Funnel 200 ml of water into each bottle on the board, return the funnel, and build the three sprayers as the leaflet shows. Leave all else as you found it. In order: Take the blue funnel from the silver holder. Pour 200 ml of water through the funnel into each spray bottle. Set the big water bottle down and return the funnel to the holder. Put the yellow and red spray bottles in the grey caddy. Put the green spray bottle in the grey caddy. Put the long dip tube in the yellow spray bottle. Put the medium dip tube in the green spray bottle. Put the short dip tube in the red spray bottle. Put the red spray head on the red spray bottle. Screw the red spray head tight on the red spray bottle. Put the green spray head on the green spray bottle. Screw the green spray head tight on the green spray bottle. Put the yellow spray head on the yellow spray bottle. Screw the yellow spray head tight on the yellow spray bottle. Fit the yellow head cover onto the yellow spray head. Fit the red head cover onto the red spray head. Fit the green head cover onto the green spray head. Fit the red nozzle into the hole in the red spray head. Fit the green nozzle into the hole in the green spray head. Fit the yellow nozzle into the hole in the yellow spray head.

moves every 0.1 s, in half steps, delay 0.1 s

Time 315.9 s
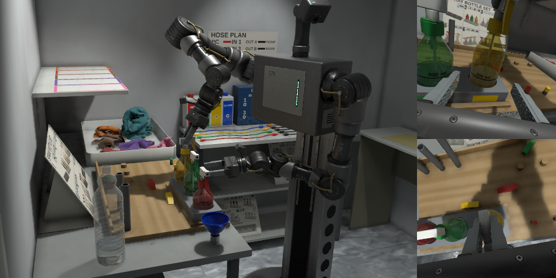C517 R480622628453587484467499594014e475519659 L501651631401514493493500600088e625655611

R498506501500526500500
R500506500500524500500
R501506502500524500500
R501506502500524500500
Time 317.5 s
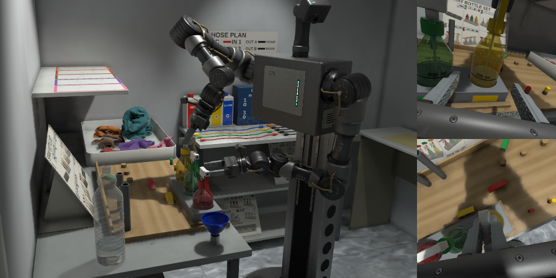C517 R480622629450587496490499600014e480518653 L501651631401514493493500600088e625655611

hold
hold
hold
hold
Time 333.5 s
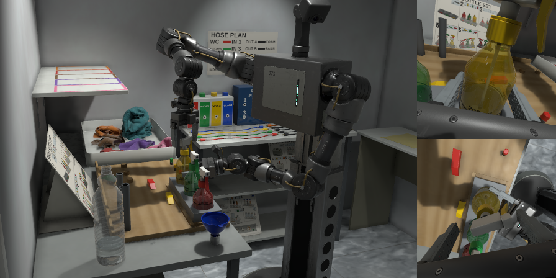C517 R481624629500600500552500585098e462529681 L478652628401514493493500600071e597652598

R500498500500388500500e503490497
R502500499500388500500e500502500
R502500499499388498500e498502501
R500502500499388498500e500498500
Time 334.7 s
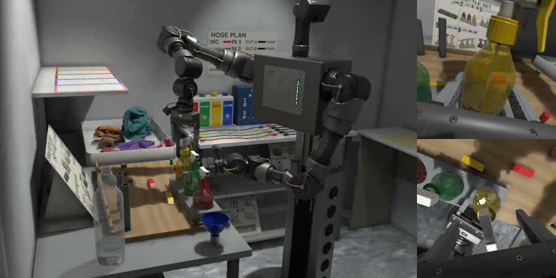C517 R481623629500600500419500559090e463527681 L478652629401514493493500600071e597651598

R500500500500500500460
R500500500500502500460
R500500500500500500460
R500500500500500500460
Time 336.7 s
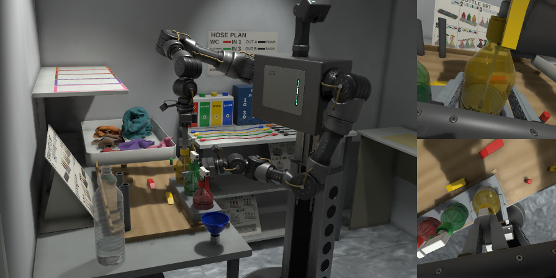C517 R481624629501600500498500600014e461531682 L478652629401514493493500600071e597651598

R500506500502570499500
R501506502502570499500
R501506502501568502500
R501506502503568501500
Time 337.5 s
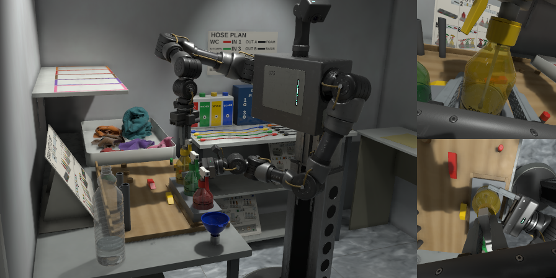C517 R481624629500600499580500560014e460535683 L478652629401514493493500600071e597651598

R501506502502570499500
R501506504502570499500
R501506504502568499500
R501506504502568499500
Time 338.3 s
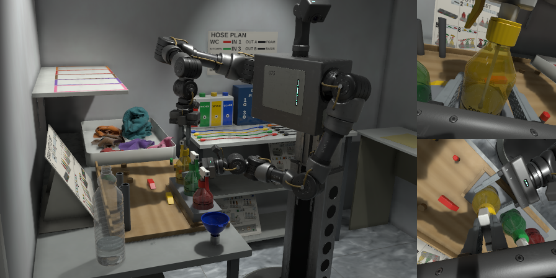C517 R481624629500600499593500464014e459538683 L478652629401514493493500600071e598651598

R503506503501548497500
hold
R503506501
R503506501501504497500
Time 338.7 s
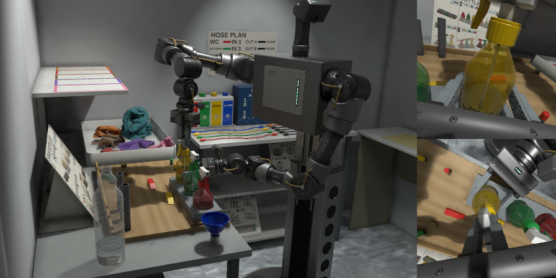C517 R481624629499600499584500446014e459539683 L478652629401514494493500600071e598651598

hold
hold
hold
hold
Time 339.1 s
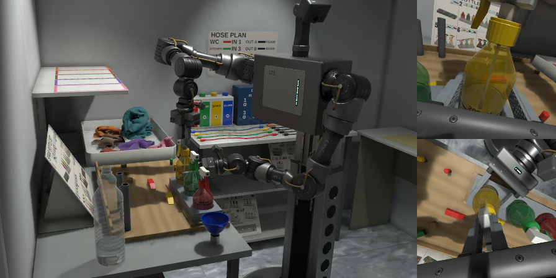C517 R481624629499600499584500445014e459539683 L478652629401514494494500600071e598651598

R501506502501506497500
R501506502501510497500
R503506501501514497500
R503506501501516497500
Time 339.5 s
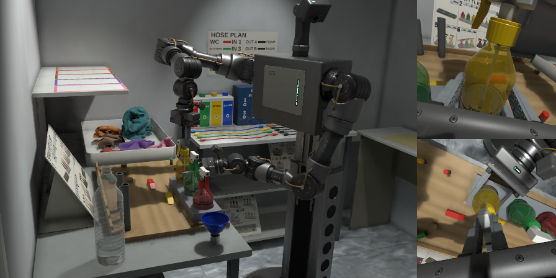C517 R481624629500600499582500443014e458539683 L478652629401514494494500600071e598651598

R503506501501516497500
R503508501501518497500
R503506501501516497500
R503506501501512497500
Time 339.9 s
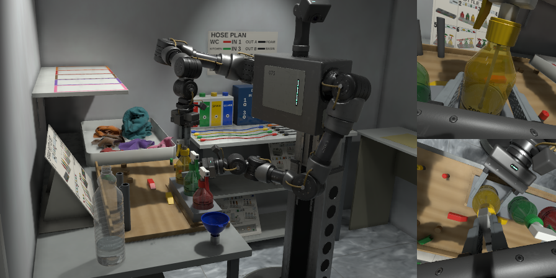C517 R481624629500600499576500435014e458540683 L478652629401514495495500600071e598651597

R501506502501510497500
R501508502501510497500
R503508501501510497500
R500500500500500500500 L500500500500500500500
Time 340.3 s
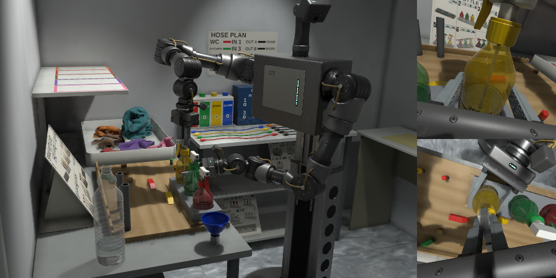C517 R481624629500600499574500433014e458540683 L478652629401514495495500600071e598651597

hold
hold
hold
hold
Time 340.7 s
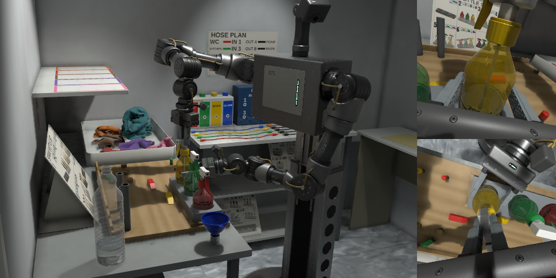C517 R481624629500600499574500433014e458540683 L478652629401514495495500600071e598651597

hold
hold
hold
hold
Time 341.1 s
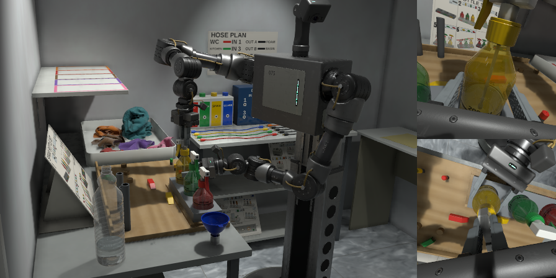C517 R481624629500600499574500433014e458540683 L478652629401514495495500600071e598651597

hold
hold
hold
hold
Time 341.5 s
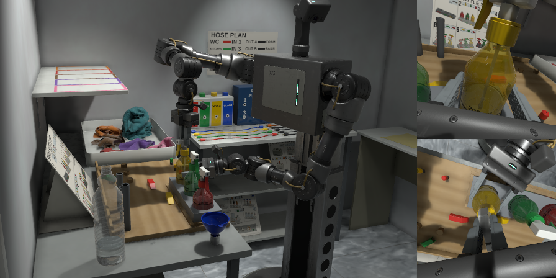C517 R481624629500600499574500433014e458540683 L478652629401514495495500600071e598651597

hold
hold
hold
hold
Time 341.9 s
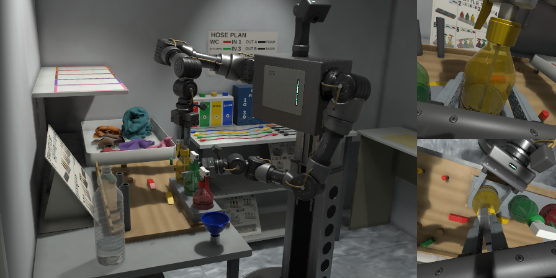C517 R481624629500600499574500433014e458540683 L478652629401514495495500600071e598651597

hold
hold
hold
hold
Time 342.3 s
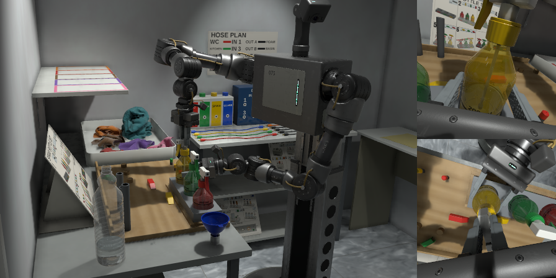C517 R481624629500600499574500433014e458540683 L478652629401514495495500600071e598651597

hold
hold
hold
hold
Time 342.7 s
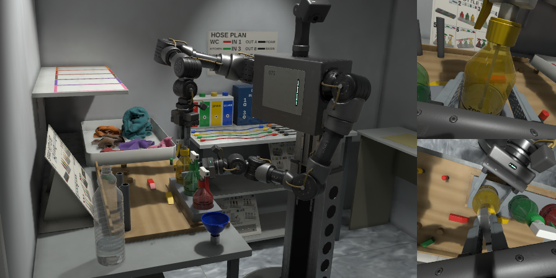C517 R481624629500600499574500433014e458540683 L478652629401514495495500600071e598651597

hold
hold
hold
hold
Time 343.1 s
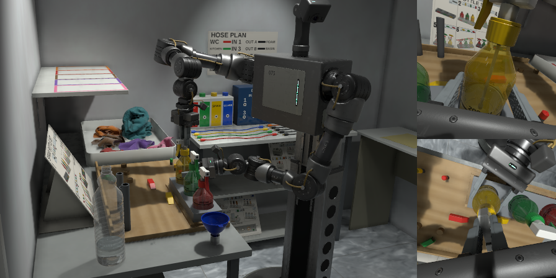C517 R481624629500600499574500433014e458540683 L478652629401514495495500600071e598651597

hold
hold
hold
hold
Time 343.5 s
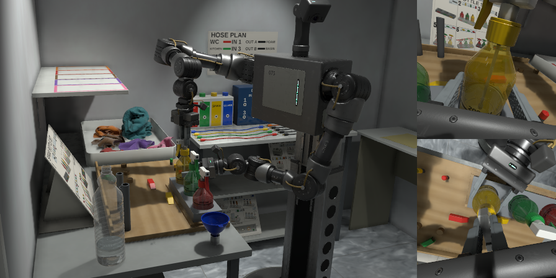C517 R481624629500600499574500433014e458540683 L478652629401514495495500600071e598651597

hold
hold
hold
hold
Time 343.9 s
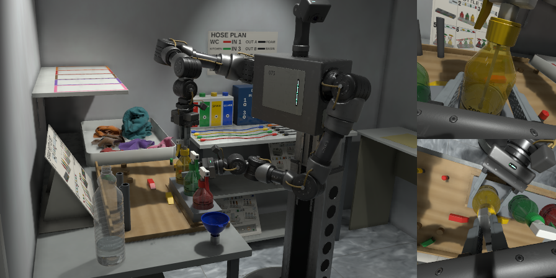C517 R481624629500600499574500433014e458540683 L478652629401514495495500600071e598651597

hold
hold
hold
hold
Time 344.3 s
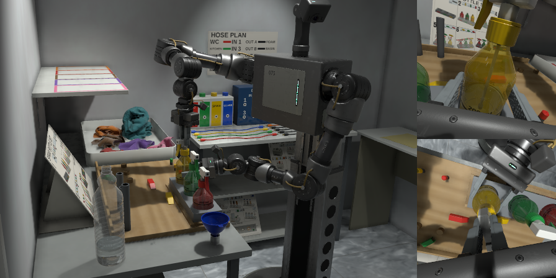C517 R481624629500600499574500433014e458540683 L478652629401514495495500600071e598651597

hold
hold
hold
hold
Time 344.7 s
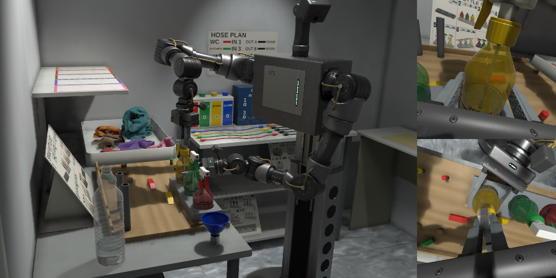C517 R481624629500600499574500433014e458540683 L478652629401514495495500600071e598651597

hold
hold
hold
hold
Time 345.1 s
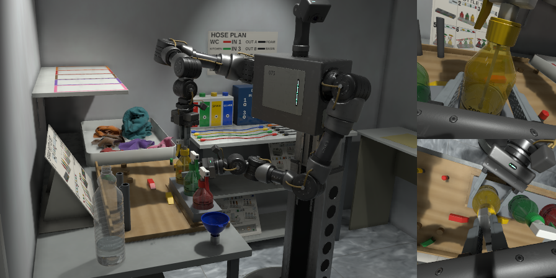C517 R481624629500600499574500433014e458540683 L478652629401514495495500600071e598651597

hold
hold
hold
hold
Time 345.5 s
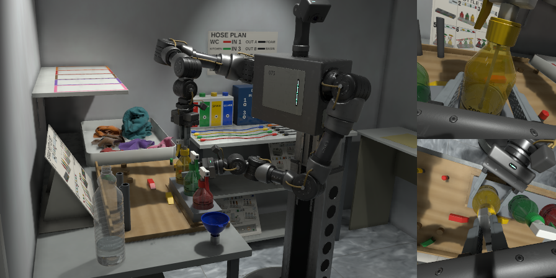C517 R481624629500600499574500433014e458540683 L478652629401514495495500600071e598651597

hold
hold
hold
hold
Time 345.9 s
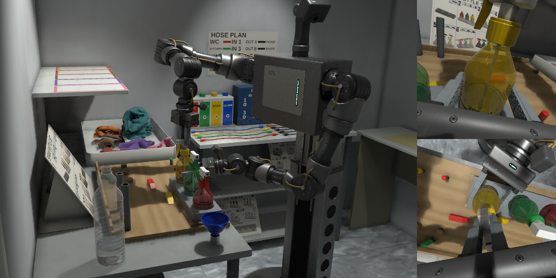C517 R481624629500600499574500433014e458540683 L478652629401514495495500600071e598651597

hold
hold
hold
hold
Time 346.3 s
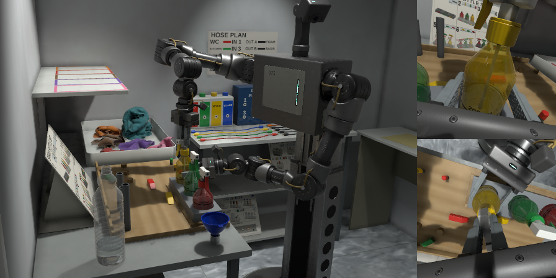C517 R481624629500600499574500433014e458540683 L478652629401514495495500600071e598651597

hold
hold
hold
hold
